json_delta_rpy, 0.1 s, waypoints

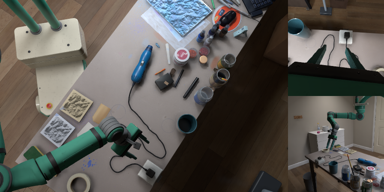R 478 487 168, 32 32 -89, 65 -76 -4, 77. Camera 477 494 1353, -19 4 -98, 18 98 1

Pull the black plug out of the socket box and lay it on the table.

{"arm": {"position": {"x": 31.1, "y": -1.2, "z": -4.4}, "rotation": {"roll": 0.4, "pitch": -1.3, "yaw": 1.3}}}
